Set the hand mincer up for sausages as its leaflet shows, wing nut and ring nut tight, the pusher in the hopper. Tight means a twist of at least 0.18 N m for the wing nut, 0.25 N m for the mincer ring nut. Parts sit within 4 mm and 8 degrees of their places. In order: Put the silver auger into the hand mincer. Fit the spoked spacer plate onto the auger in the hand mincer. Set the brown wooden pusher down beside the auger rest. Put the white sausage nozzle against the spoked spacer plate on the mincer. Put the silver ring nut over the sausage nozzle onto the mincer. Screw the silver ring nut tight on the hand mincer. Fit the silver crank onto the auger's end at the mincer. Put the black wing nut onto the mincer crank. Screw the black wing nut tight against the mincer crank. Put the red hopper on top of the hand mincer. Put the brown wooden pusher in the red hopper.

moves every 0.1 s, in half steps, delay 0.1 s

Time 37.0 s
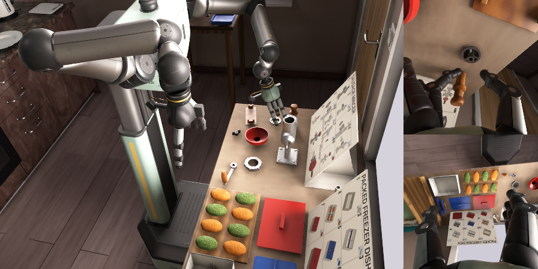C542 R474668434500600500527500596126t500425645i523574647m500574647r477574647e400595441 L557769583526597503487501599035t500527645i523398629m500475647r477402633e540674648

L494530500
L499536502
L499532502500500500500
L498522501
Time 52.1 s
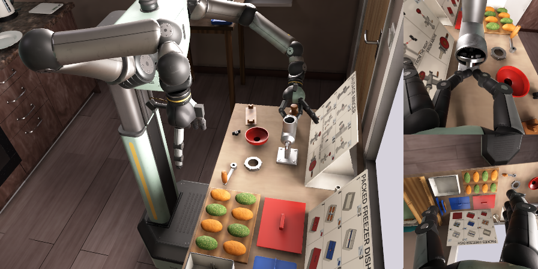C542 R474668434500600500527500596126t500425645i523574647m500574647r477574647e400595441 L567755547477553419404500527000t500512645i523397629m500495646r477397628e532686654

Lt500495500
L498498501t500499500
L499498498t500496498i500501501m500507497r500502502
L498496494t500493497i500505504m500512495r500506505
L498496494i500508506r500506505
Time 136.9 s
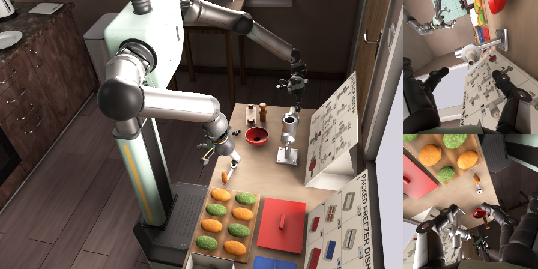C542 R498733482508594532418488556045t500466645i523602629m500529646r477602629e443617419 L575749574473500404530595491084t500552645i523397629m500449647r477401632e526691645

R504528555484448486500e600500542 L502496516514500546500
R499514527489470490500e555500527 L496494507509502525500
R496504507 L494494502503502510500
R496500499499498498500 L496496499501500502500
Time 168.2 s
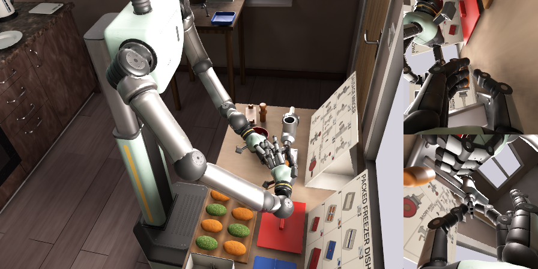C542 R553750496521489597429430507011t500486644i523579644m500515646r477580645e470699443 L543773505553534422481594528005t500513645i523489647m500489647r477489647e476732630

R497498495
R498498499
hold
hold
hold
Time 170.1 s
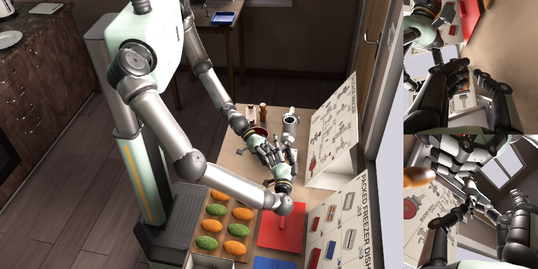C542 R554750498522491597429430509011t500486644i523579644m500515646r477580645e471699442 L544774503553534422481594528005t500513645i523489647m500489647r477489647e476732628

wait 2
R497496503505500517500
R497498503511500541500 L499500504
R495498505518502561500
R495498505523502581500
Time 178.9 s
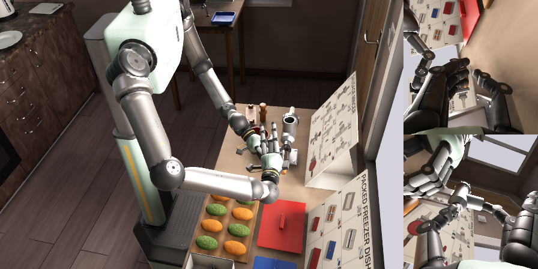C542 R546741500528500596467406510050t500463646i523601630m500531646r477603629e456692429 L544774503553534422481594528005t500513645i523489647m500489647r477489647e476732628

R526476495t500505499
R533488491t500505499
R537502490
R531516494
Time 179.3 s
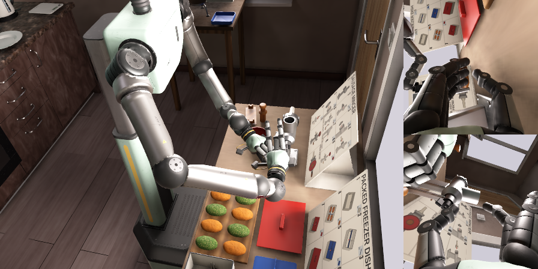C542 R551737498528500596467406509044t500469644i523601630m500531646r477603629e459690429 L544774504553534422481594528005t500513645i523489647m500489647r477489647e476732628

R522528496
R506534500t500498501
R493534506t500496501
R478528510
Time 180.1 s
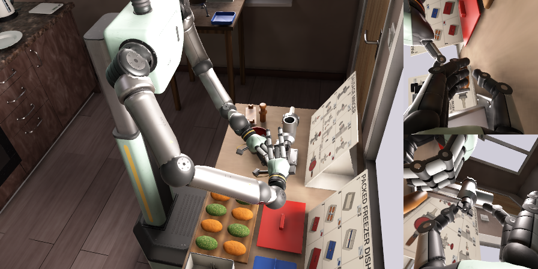C542 R551747499528500596467406510047t500466645i523601630m500531646r477603629e462695434 L544774503553534422481594528005t500513645i523489647m500489647r477489647e476732628

R497518503485500450500t500499500
R503512503480500433500t500501500
R509500504478500425500
R512494505476500424500t500502500
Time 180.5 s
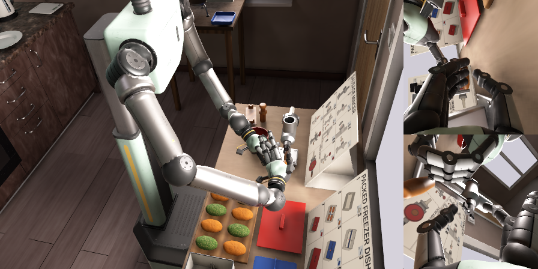C542 R551750499528500596433428519047t500466645i523601630m500531646r477603629e463695435 L544774503553534422481594528005t500513645i523489647m500489647r477489647e476732628

R511494503476500426500
R505496503485500452500
hold
R499498502499500498500
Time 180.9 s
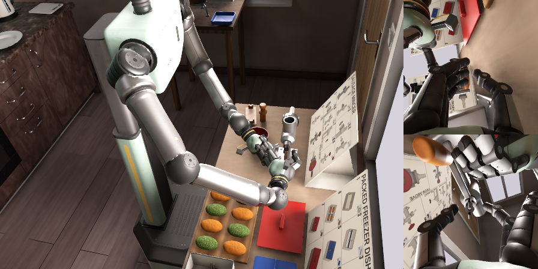C542 R553750499528500596410466527046t500467645i523601630m500531646r477603629e466694435 L544774503553534422481594528005t500513645i523489647m500489647r477489647e476732628

hold
Rt500502500i500501499m500499500
R499498502502500506500t500505500m500496500 L502498501
R501498502503498512500t500505500m500495500 L504498501
R501498502503498510500t500506500 L504498501
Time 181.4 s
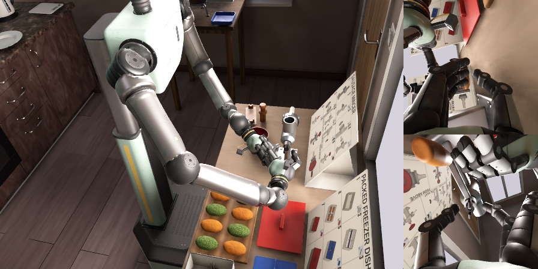C542 R553750499528500596411463526041t500470645i523601631m500529646r477603629e466694435 L544774503553534422481594528005t500513645i523489647m500489647r477489647e476732628

Rt500506499m500496500 L504498501
R499498502501500502500t500506500m500496501
Rt500505500m500496500
Rt500505500m500495500 L498498501
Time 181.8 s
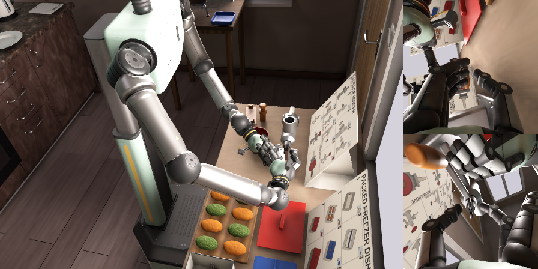C542 R553750499527500596412460525030t500476645i523601631m500524647r477603629e466694436 L545774503553534422481594528005t500513645i523489647m500489647r477489647e477732628

Rt500505500m500494500
Rt500505500m500495500
R499498502504500514500t500505500m500495500
R499498502509500535500t500505500m500495500
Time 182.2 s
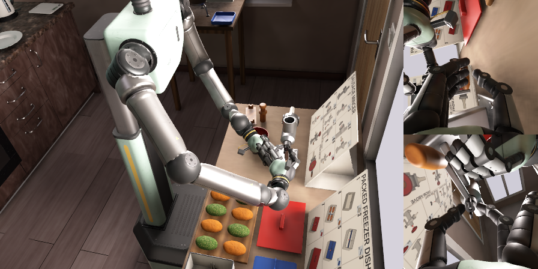C542 R553750499527500596412459525019t500481645i523601631m500518647r477603629e466694436 L545774503553534422481594528005t500513645i523489647m500489647r477489647e477732628

R499498502517502557500t500502500m500495500
R499498502522502577500t500499500m500495500
R497498503527500592500t500505498m500493497r500499501
R499496502529500600500t500511496i500499501m500485494r500496503
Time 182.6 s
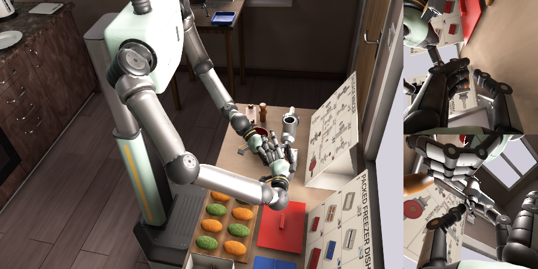C542 R553750499528500596443419516015t500482645i523601631m500515647r477603629e466695436 L545774503553534422481594528005t500513645i523489647m500489647r477489647e477732628

R501498502530502604500t500516493i500495504m500479489r500494505
R501498502529502602500i500493506r500494505e506506509
R501498502525500588500t500515494i500493505m500478490r500494505
R501500502521500571500i500494505m500478490r500494505
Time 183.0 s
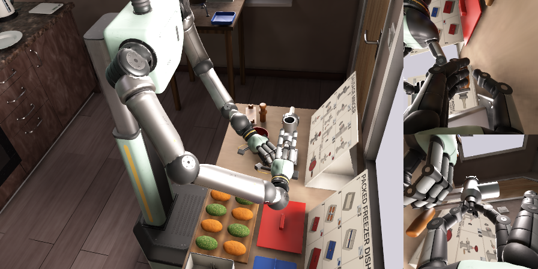C542 R554749499528500596516401495011t500485644i523595635m500514646r477597634e466697438 L545774503553534422481594528005t500513645i523489647m500489647r477489647e477732628

R501500502516500554500i500494504r500493505
R500500500511500541500i500493504r500494504
R501500502509500535500
R499500502509500535500i500495503r500496502
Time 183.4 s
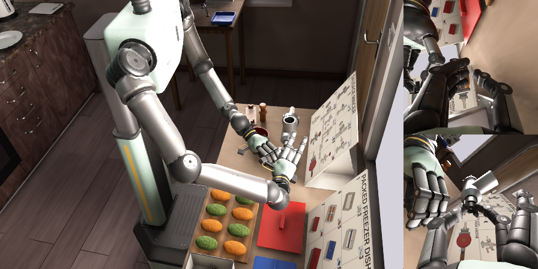C542 R554749499527499596552416485011t500485644i523587641m500514646r477589640e467698440 L545774503553534422481594528005t500513645i523489647m500489647r477489647e477732627

R498500501509500535500i500495503r500496502
R499500502509500535500r500496502
R499502502509500535500r500495502
R499502502509500535500 Lr500499500
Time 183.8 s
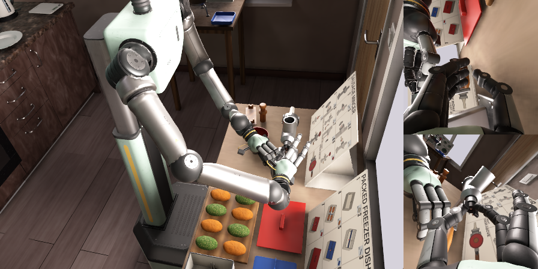C542 R554749499527499596573435479011t500485644i523582644m500514646r477584642e468699441 L545774503553534422481594528005t500513645i523489647m500489647r477489647e477732627

R499502502509500533500r500495502
R499502502507500533500
R499502502507500535500
R499502502509502535500
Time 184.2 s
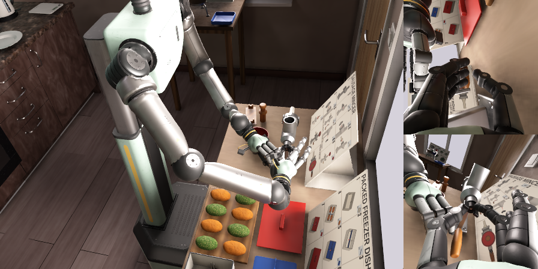C542 R554749499527500596587458475011t500485644i523581644m500514646r477579644e470699442 L545774503553534422481594528005t500513645i523489647m500489647r477489646e477732627

R499502502509502535500e503504503
R497502503509500535500
R497502503509500535500
R499504502509500535500 Lr500500501
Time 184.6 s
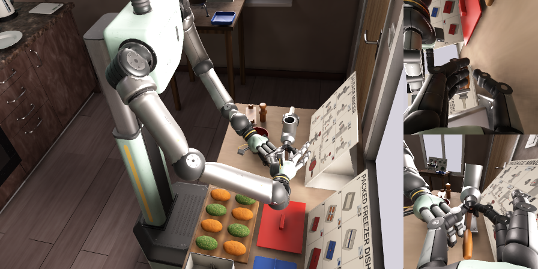C542 R554749499528499596595485473011t500485644i523581644m500514646r477579644e470700443 L545774503553534422481594528005t500513645i523489647m500489647r477489646e477732628

R497504503509500535500
R497502503509500533500
R497504503504500522500
R497504503500500508500
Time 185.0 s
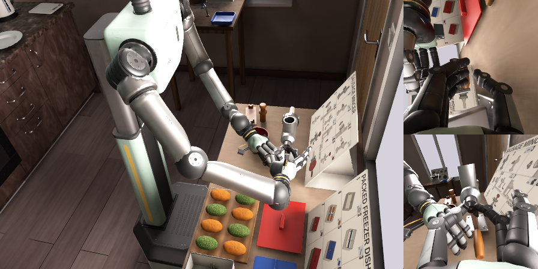C542 R554749499528499596596511473011t500485644i523581644m500514646r477579644e472700445 L545774503553534422481594528005t500513645i523489647m500489647r477489647e477732628

hold
hold
R497504503504500515500 Lr500500499
R497504503508500531500
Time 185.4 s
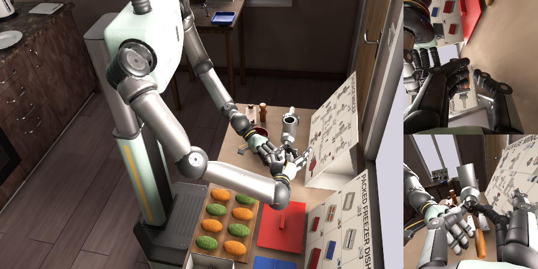C542 R554749499528499596595514473011t500485644i523581644m500514646r477579644e472700445 L545774503553534422481594528005t500513645i523489647m500489647r477489647e477732628

R497504503507500535500
R497504503507500535500
R495504503509500535500
R495504503509500535500e508498506
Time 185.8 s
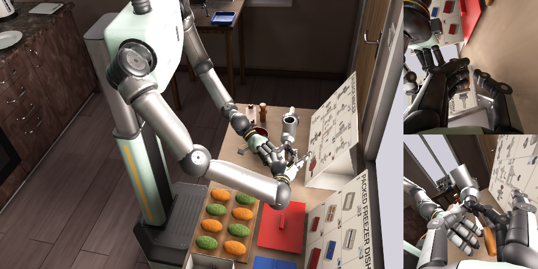C542 R554749499528499596588541475011t500485644i523581644m500514646r477579644e475700447 L545774503553534422481594528005t500513645i523489647m500489647r477489646e477732628

R495504503509500535500
R495504503508500531500e507498504
R495504503504500522500
hold
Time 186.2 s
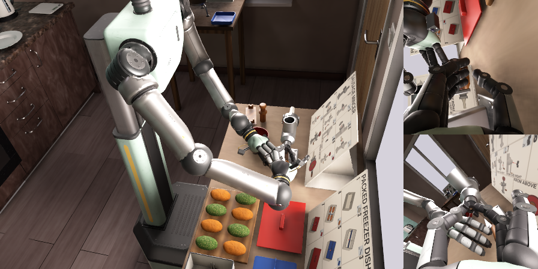C542 R554749499528499596575563479011t500485644i523581644m500514646r477579644e476700448 L545774503553534422481594528005t500513645i523489647m500489647r477489646e477732628

R495504503499500502500
hold
hold
R499498502500500500500
hold
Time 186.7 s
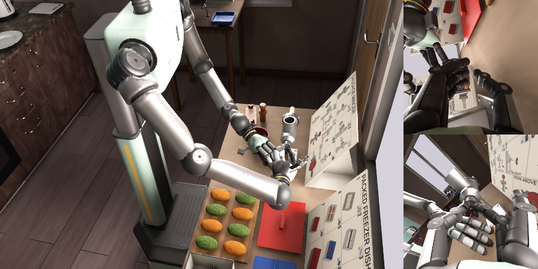C542 R554749499528500596573565479011t500485645i523581644m500514646r477579644e475700448 L545774503553534422481594528005t500513645i523489647m500489647r477489646e477732627

R497498503
hold
R499498502500500500500
hold
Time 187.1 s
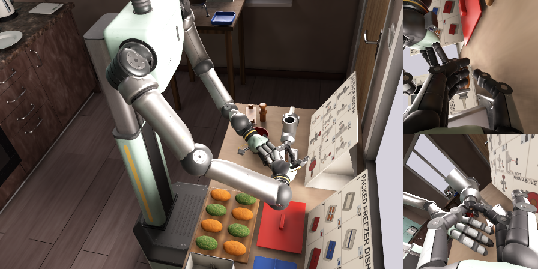C542 R554749499528499596573565479011t500485644i523581644m500514646r477579644e476700448 L545774503553534422481594528005t500513645i523489647m500489647r477489646e477732628

hold
hold
R495500503t500510496m500484493
R493504504498500499500t500503499m500495498
Rt500499500m500501500
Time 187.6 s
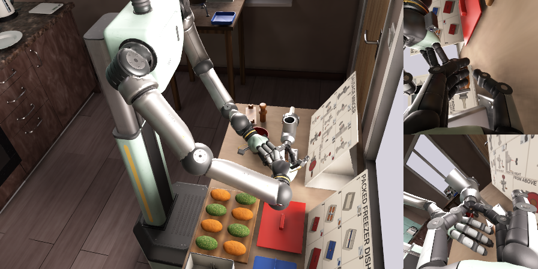C542 R554749499528499596573565479011t500485645i523581644m500514646r477579644e476700448 L545774503553534422481594528005t500513645i523489647m500489647r477489646e477732628

hold
Rm500501500
Rt500500499m500501500
Rt500497500m500504500
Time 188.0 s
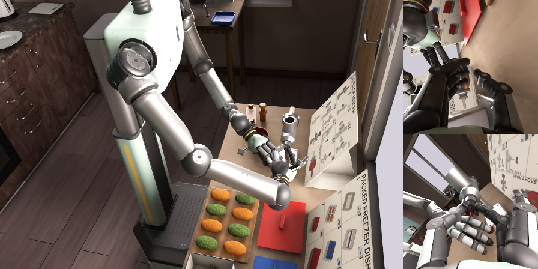C542 R554750499528500596573564479015t500483645i523581644m500515647r477579644e475700448 L545774503553534422481594528005t500513645i523489647m500489647r477489646e477732628

Rt500493500i500508495m500507500r500509496
Rt500488500i500512493m500509500r500514492
Rt500488500i500513492m500511500r500514492
Rt500490500i500511492m500509500r500513491
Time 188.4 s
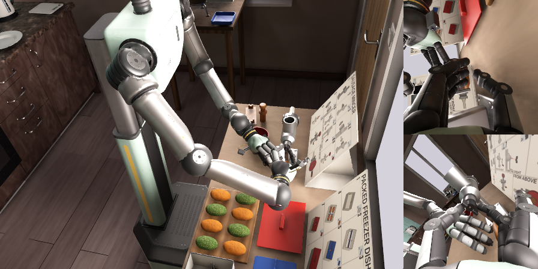C542 R554750499528500596573565479027t500477645i523588640m500521647r477586641e475700448 L545774503553534422481594528005t500513645i523489647m500489647r477489646e477732628

Ri500509492m500506500r500511492
Rt500497500i500507494
Ri500507494r500504496
R497498503499500498500m500501500
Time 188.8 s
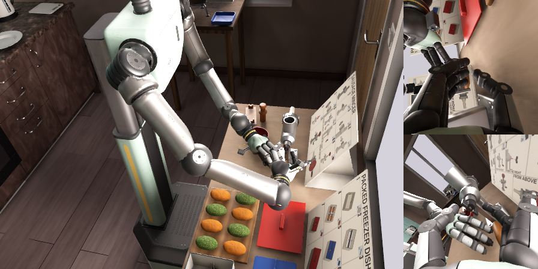C542 R554750499528500596573565479045t500468645i523597634m500530647r477601631e475700448 L545774503553534422481594528005t500513645i523489647m500489647r477489646e477732628

R499498502495500483500i500503497r500502498
R499496502490498461500r500502498
R498496501482498439500
R497498503476500417500r500504496
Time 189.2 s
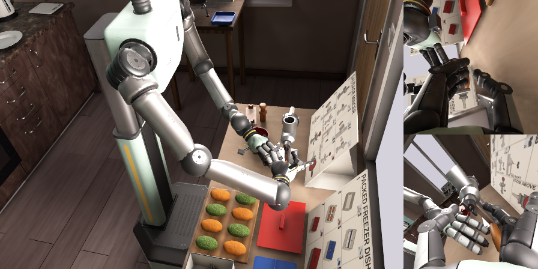C542 R554750499527500596582553477046t500467645i523602630m500531647r477600632e475700447 L545774503553534422481594528005t500513645i523489647m500489647r477489646e477732628

R497498503472500402500r500504496
R499496502470500394500
R498498501468500388500
R499498502468500388500
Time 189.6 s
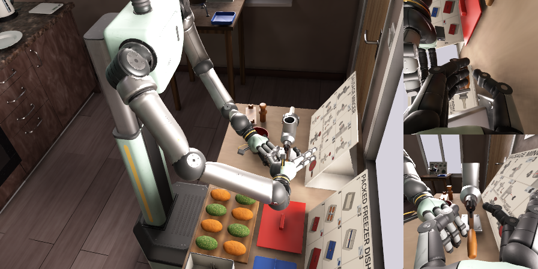C542 R554750499528500596595482473046t500467645i523603629m500531647r477599632e470699443 L545774503553534422481594528005t500513645i523489647m500489647r477489646e477732628

R499496502467500391500
R496498501466500389500
R496498501468498386500
R499496502468498388500
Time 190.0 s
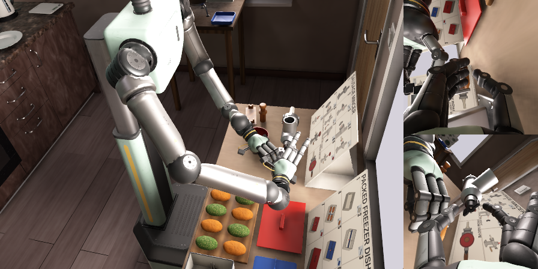C542 R554750499528500596546412487046t500467645i523603629m500531647r477599633e467697438 L545774503553534422481594528005t500513645i523489647m500489647r477489646e477732628

R499496502466500389500
R499500502467500391500
R498498501468500388500
R499498502469500392500
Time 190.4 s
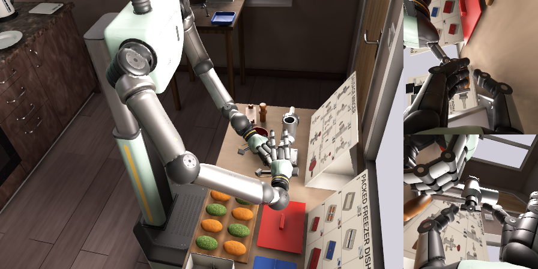C542 R554750499527500596464407510046t500467645i523603629m500531647r477599633e466695436 L545774503553534422481594528005t500513645i523489647m500489647r477489646e477732628

R497500503475500414500
R499498502482500441500
R499498502487500460500
R499498502490500470500
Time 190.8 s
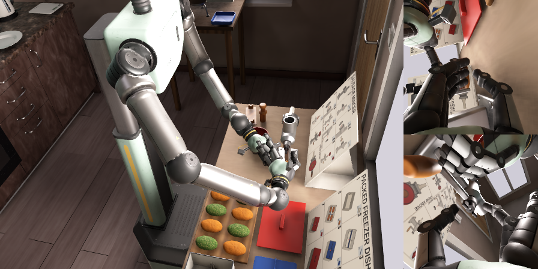C542 R553750499528500596416451524046t500467645i523603629m500531647r477599633e467694436 L545774503553534422481594528005t500513645i523489647m500489647r477489646e477732628

R499498502495500483500
hold
hold
Rt500502500m500498500
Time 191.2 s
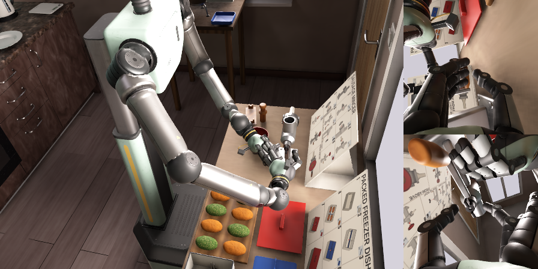C542 R553750499528500596410465526046t500467645i523603629m500531647r477599633e467694436 L545774503553534422481594528005t500513645i523489647m500489647r477489646e477732628

Rt500505500m500495500
Rt500505500m500495500
Rt500505500m500495500
Rt500505500m500495500
Rt500505500m500495500
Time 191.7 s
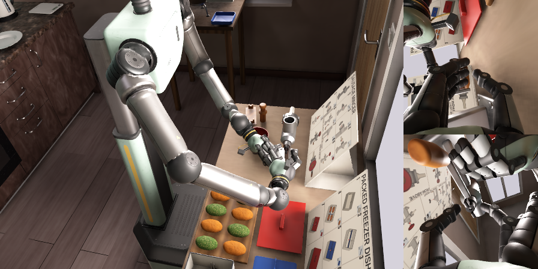C542 R553750499528500596410465526035t500472645i523603629m500525647r477599633e467694436 L545774503553534422481594528005t500513645i523489647m500489647r477489646e477732628

Rt500505500m500495500
Rt500505500m500495500
Rt500505500m500495500
Rt500505500m500495500
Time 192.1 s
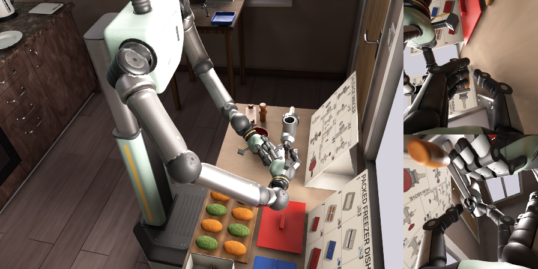C542 R553750499528500596410465526024t500478645i523603629m500519647r477599633e467694436 L545774503553534422481594528005t500513645i523489647m500489647r477489646e477732628

Rt500505500m500495500
Rt500505500m500495500
Rt500503500m500495500
Rt500503499i500499501m500494498r500503497
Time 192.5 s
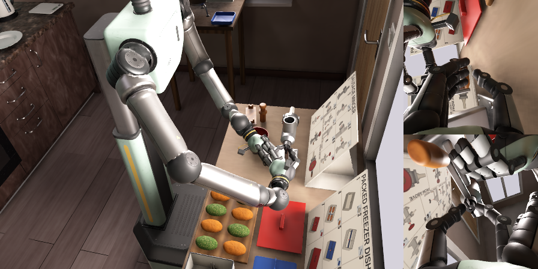C542 R553750499528500596410465526015t500482645i523603629m500515647r477599633e467694436 L545774503553534422481594528005t500513645i523489647m500489647r477489646e477732628

Rt500509496i500495504m500486493r500501499
Rt500514493i500494505m500479489r500498502
Rt500515493i500494505m500479489r500495504
Rt500515494i500494505m500478490r500495504
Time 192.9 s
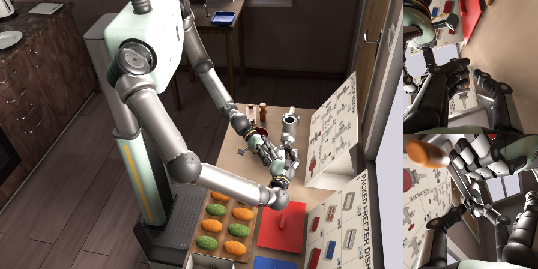C542 R553750499528500596410465526012t500483644i523598633m500513646r477596635e467694436 L545774503553534422481594528005t500513645i523489647m500489647r477489646e477732628

Ri500494505r500495504
Ri500493505r500496503
Ri500493504r500497502
hold
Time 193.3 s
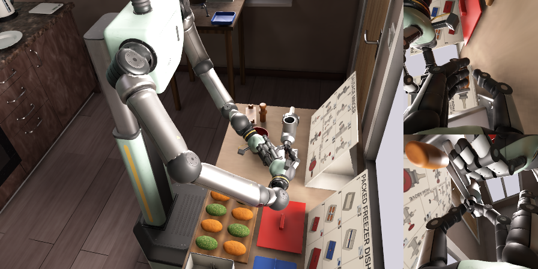C542 R553750499528500596410465526012t500484644i523591639m500513646r477591639e467694436 L545774503553534422481594528005t500513645i523489647m500489647r477489646e477732628

R498498501501500502500i500494503
R498498501504500515500i500493504r500498501
R499498502508500529500
R499498502509500533500i500494503r500497501
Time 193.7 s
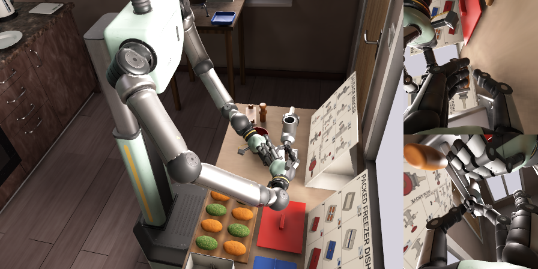C542 R554750499527500596413457525012t500484644i523583643m500513646r477588640e467694436 L545774503553534422481594528005t500513645i523489647m500489647r477489646e477732628

R497498503509500535500r500497502
R497498503509500535500r500496502
R499498502509500535500m500479490r500496502
R499498502510500537500
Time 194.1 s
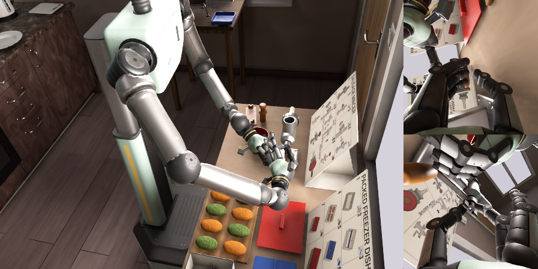C542 R553750499527500596427435521011t500484644i523578645m500513646r477584643e466694436 L545774503553534422481594528005t500513645i523489647m500489647r477489646e477732628

R499498502511502534500i500499500r500497501 Lr500500501
R499498502511502534500
R499498502509500535500r500497501
R499498502509500535500
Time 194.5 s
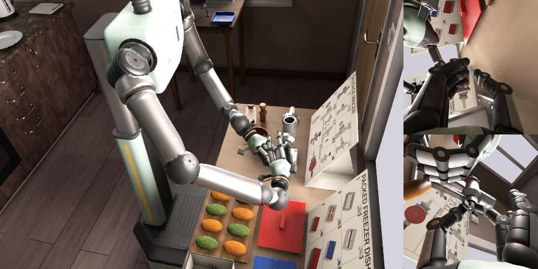C542 R554750499528499596448416515011t500484644i523577645m500513646r477580644e466695436 L545774503553534422481594528005t500513645i523489647m500489647r477489647e477732628

R499498502510500537500 Lr500499500
R499498502509500535500
R499498502509500535500
R499500502509500535500
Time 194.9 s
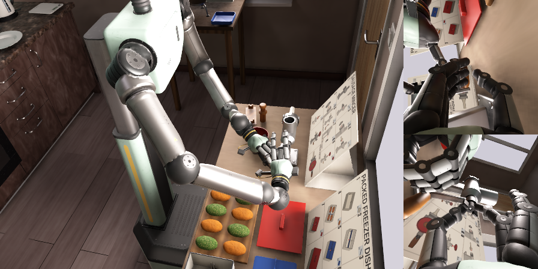C542 R554749499528500596472404508011t500484644i523577645m500513646r477579645e466695437 L545774503553534422481594528005t500513645i523489647m500489647r477489647e477732628

R499500502511500534500
R499498502511500534500
R499498502509500535500
R499500502509500535500
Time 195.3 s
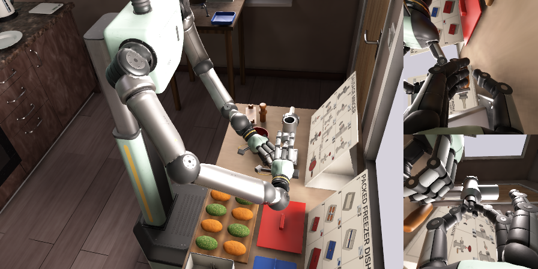C542 R554749499527499596498400500011t500484644i523577645m500513646r477578645e466696437 L545774503553534422481594528005t500513645i523489647m500489647r477489647e477732628

R499500502509500533500
R497498503506500521500
hold
R499498502
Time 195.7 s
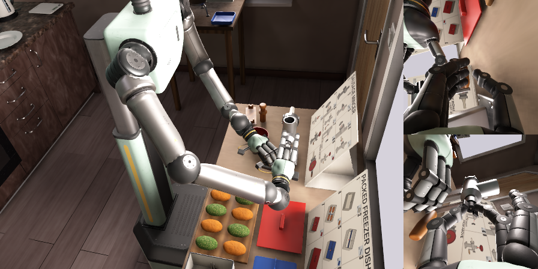C542 R554749499527499596517402494011t500485644i523577645m500513646r477578645e466697438 L545774503553534422481594528005t500513645i523489647m500489647r477489647e477732628

hold
hold
R499498502504500514500
R499500502508500529500e502498499
R499500502509500535500
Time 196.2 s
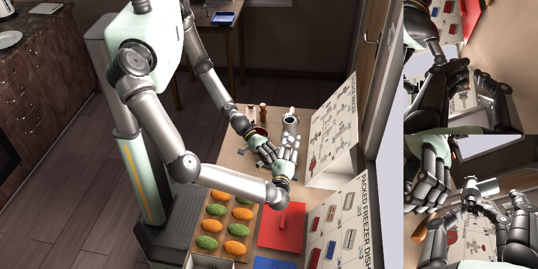C542 R554749499527499596524403492011t500485644i523577645m500513646r477578645e467697438 L545774503553534422481594528005t500513645i523489647m500489647r477489647e477732628

R499498502510500537500
R499500502510502537500
R497500503509502535500
R497500503509500535500
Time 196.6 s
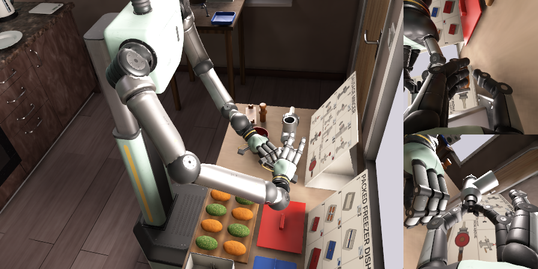C542 R554750499528500596549414485011t500485644i523577645m500513646r477578645e467697438 L545774503553534422481594528005t500513645i523489647m500489647r477489647e477732628

R499500502509500535500 Lr500499500
R499500502510500537500
R499500502510500537500
R497500503509500535500
